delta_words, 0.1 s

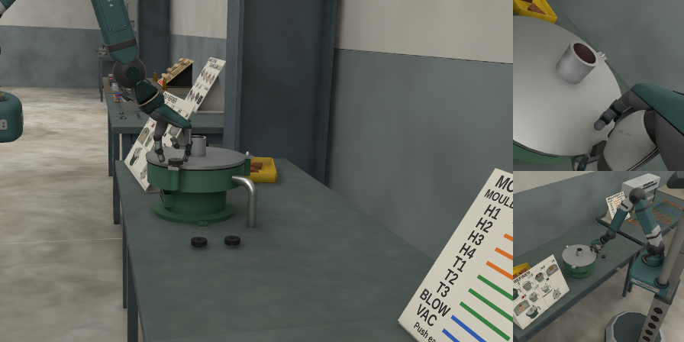R -192 305 1439, 0 100 -1, 92 0 39, 27, tips 16 17 124, 15 76 126, 7 43 74. Base. Camera 482, 1 23 97, 100 -4 0

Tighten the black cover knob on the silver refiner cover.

R left 13 near 26 cw 3 close 2t499502500m500500499 B500500500
